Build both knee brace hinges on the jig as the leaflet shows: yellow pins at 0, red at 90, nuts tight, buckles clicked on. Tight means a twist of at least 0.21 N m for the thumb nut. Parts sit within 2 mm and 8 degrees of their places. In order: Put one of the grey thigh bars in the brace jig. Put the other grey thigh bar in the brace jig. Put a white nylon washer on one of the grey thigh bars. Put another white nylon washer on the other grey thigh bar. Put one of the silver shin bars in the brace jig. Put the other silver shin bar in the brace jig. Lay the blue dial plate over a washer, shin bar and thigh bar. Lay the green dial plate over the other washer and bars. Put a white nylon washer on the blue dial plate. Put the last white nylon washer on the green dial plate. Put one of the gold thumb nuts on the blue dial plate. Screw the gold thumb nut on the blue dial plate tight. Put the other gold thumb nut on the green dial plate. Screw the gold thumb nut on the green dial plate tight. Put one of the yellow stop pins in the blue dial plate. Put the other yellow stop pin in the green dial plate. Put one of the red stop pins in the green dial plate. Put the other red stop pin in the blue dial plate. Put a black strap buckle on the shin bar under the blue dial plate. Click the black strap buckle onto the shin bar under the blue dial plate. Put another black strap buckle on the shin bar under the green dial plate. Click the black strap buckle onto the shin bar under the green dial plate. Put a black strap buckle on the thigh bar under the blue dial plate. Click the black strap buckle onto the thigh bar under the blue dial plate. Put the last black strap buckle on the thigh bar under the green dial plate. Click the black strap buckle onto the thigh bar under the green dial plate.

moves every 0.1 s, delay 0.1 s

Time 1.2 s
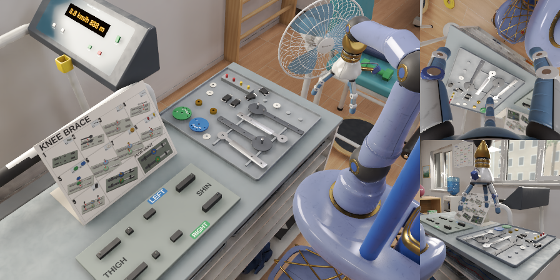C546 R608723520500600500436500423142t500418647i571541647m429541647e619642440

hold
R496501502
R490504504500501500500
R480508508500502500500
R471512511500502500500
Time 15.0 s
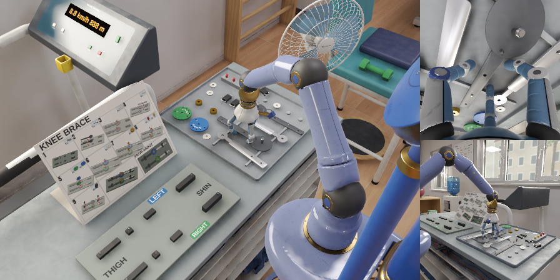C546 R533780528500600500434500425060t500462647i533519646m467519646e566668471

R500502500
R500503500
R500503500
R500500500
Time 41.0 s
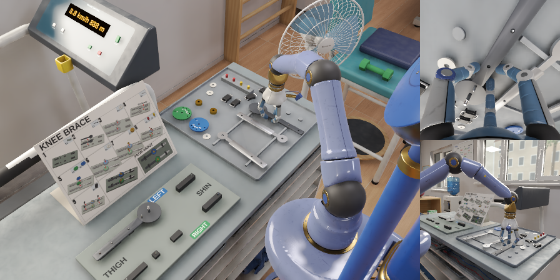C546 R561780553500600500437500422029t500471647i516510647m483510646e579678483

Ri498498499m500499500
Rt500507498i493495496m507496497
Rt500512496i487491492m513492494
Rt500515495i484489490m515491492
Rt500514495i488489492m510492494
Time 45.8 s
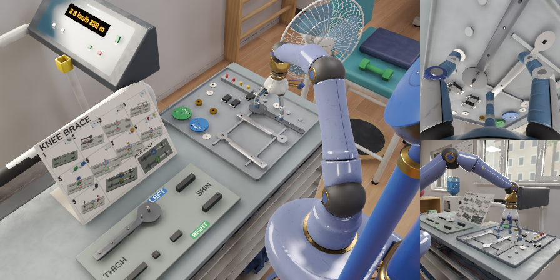C546 R561767554500600500437500422126t500429650i561535650m438536649e580673480

hold
hold
Rt500500499
Rt500506500i497498500m503498500
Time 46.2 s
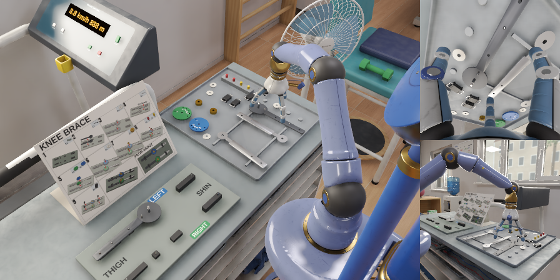C546 R561767554500600500437500422142t500417647i571541647m430541647e580673480

Rt500512500i492495500m508495500
Rt500512500i490495499m509494499
Rt500510500i491495499m508495499
Rt500507500i491495500m509495500
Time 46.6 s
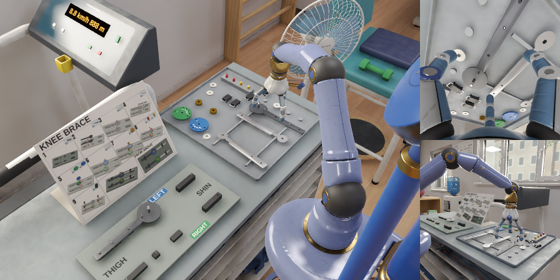C546 R561767554500600500437500422125t500430647i561535647m439535647e580673480

Rt500505500i490494500m510494500
Rt500504500i489494500m510494500
Rt500506500i490494500m510495500
Rt500507500i490494500m510494500
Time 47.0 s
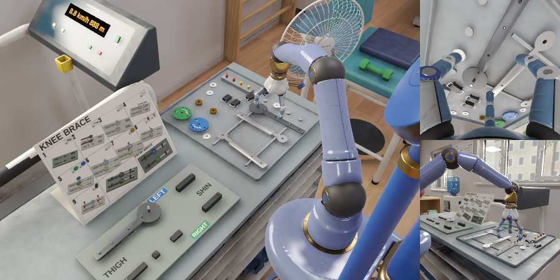C546 R561767554500600500437500422103t500437647i549529647m450529647e580673480

Rt500508500i490494500m510494500
Rt500508500i490494496m510494497
Rt500508500i490494492m510494492
Rt500509500i489494488m510494489
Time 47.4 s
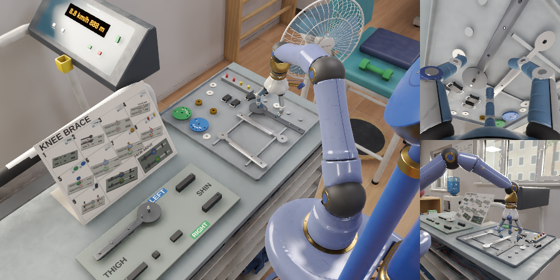C546 R561767554500600500437500422077t500447647i537521644m462522645e580673480

Rt500509498i496498494m507496491
Rt500511493i497498494m504498494
Rt500512489i498499496m502499496
Rt500511489i499500499m500501500
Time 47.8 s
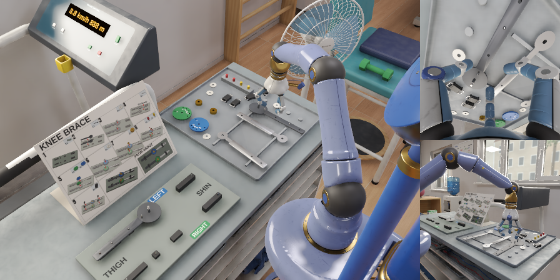C546 R561767554500600500437500422055t500460642i529517635m471516634e580673480

Rt500507498i496498498m504498498
Rt500496504i499499499m501500499
Rt500498501
Rt500502496m500500499
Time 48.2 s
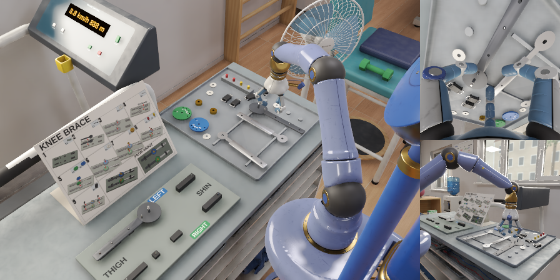C546 R561767554500600500437500422048t500465639i526515632m474516632e580673480

Rt500505496i496498498m504497498
Rt500502497i501501500m499500500
Rt500500498
hold
Rt500500499
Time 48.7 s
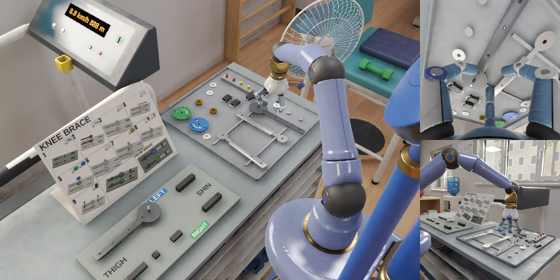C546 R561767554500600500437500422046t500468634i526515632m474515632e580673480

hold
R500501500
R501503499
R502504499
R502505500
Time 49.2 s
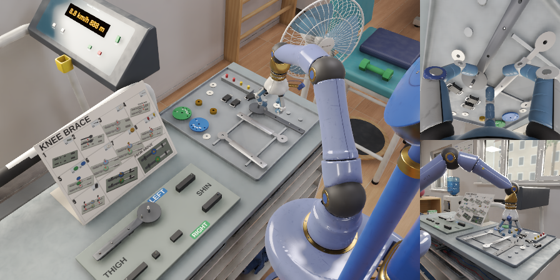C546 R561768553500600500437500422047t500468633i527516632m473516632e580673480

R501505500
R501505499
R501505499
R502506499
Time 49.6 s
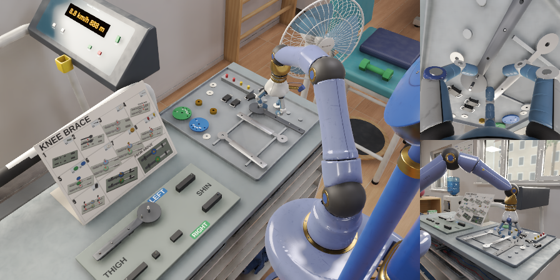C546 R562770553500600500437500422047t500468633i527516632m473516632e581674480

R501506499
R501505499
R501505499
R501505500
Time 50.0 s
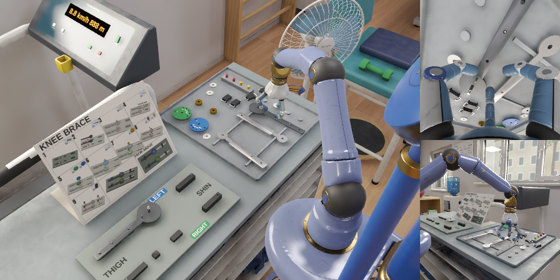C546 R563773553500600500437500422047t500468633i527516632m473516632e581674481

R501505500
R501505500
R501505500500501500500
R501505500
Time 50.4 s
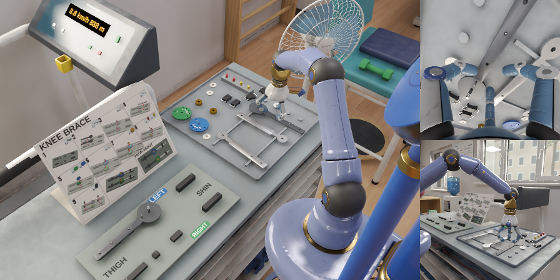C546 R563775553500600500437500422047t500468633i527516632m473516632e581675482

R500505500
R501506500
R501506500
R500506500
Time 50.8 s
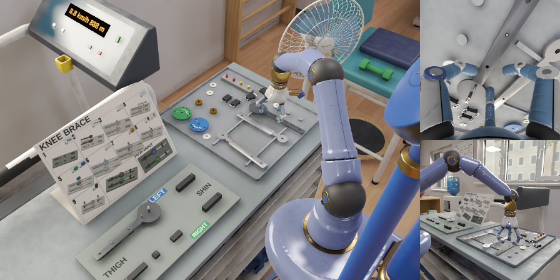C546 R563778553500600500436500423047t500468633i527516632m473516632e581676482

R500505500
R500505500
R500505500
R500505500
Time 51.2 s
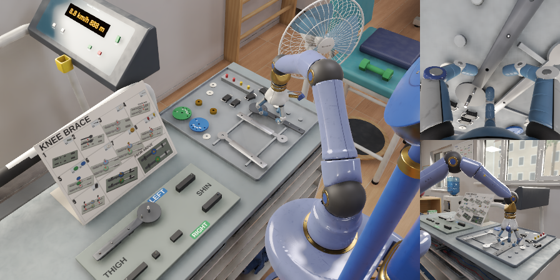C546 R563780553500600500436500423047t500468633i527516632m473516632e581677483

R500504500
R500504500
R500503500
R500502500
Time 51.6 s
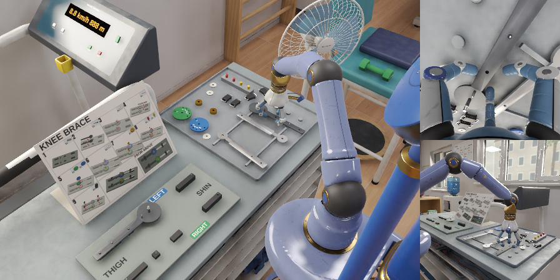C546 R563782553500600500436500423047t500468633i527516632m473516632e581678484

R500502500
R501503500
R501503500
R500502499
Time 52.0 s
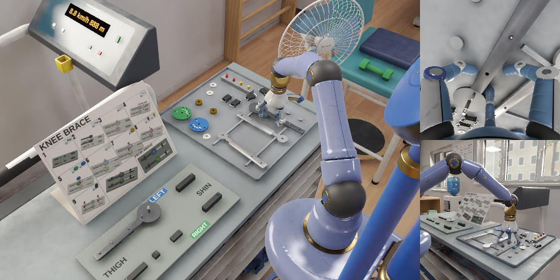C546 R563783553500600500436500423047t500468633i527516632m473516632e581679484

R500502499
R500502500
R500502501
R500500500
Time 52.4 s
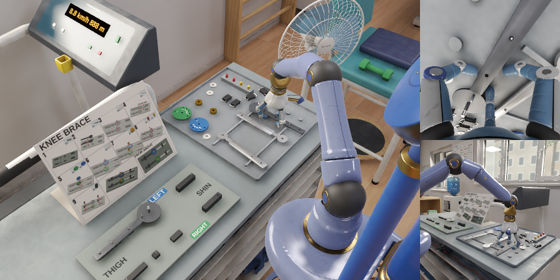C546 R563784553500600500436500423047t500469632i528516632m473516632e581679484

Rm500500501
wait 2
R500500500
hold
Rt500501500i498499501m502499501
Rt500504500i496497500m504498500
Ri496497500
Ri496497500m504497500
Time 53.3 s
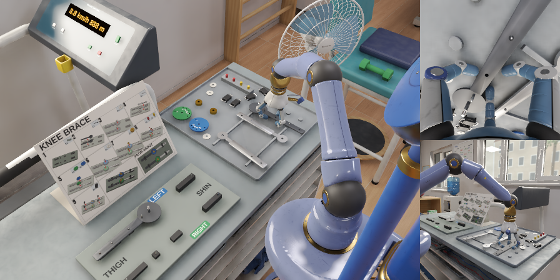C546 R563784553500600500436500423042t500471633i525515632m475514633e581679484

Ri496498500m504497500
Ri496498500m504497500
R500501500i496498500m504498500
Ri496498500m504497500
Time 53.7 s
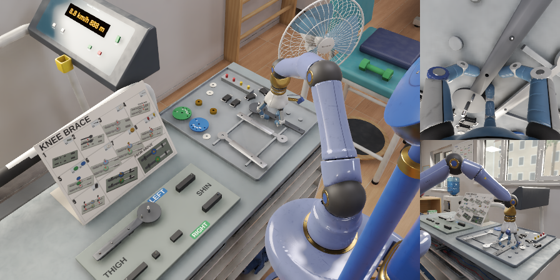C546 R563784553500600500436500423035t500472633i521512632m479512633e581679484

Ri500499500m504497500
Ri501500500m504497500
Rm504497500
Rm505497500
hold
Rm505496500
hold
R501501500m505496499
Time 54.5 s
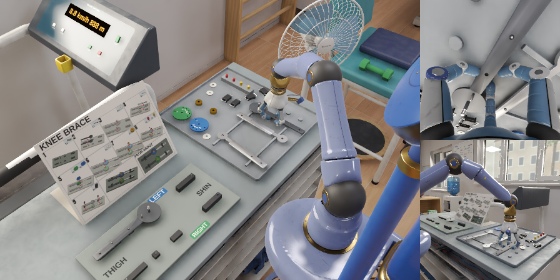C546 R563784553500600500436500423031t500471633i520512633m485510633e581679484

Rm505496499
Rt500497500m505496499
Rm505495499
R500501500
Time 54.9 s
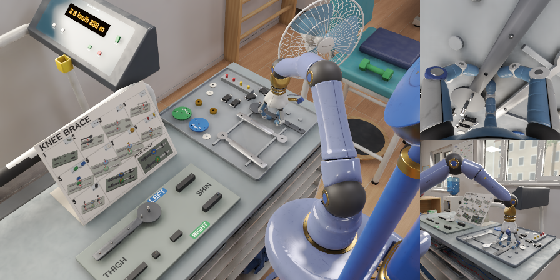C546 R563784553500600500436500423030t500469633i520512633m489509633e581679484

Rm504496499
Rm504496499
Rm505496499
hold
Ri499499499m501498498
Rt500504499i495497497m503496496
R501500500t500507498i492496496m506494494
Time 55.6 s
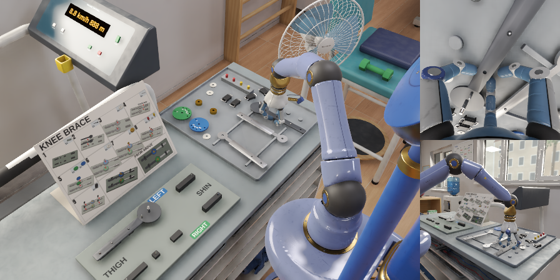C546 R563784553500600500436500423027t500467633i520512632m493506633e580679484

Rt500508498i492495496m508493493
R500500500
R500501500t500507496i497498498m507493493
Ri498499499
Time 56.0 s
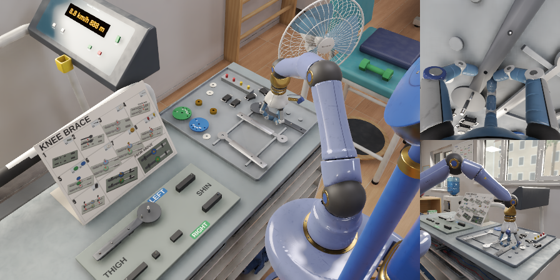C546 R564784553500600500436500423019t500469633i513507629m496506632e581679484

Rm506492495
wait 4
R500501500
hold
hold
R500499499
R500497499
R500495500
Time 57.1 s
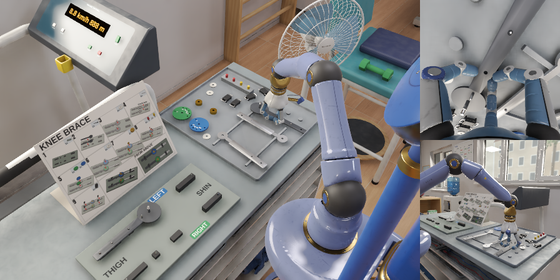C546 R564784553500600500436500423018t500469632i512507628m497506631e581679484

R500494500
R500495500t500504499i501501501m502494497
R500495500i500500501
R500495500t500506498i499500500m503494496
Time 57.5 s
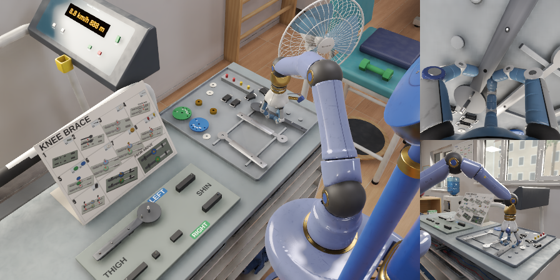C546 R563782553500600500436500423017t500470632i512506629m498505631e581678484

R500496500
R500497500t500507497i497499498m504494495
hold
hold
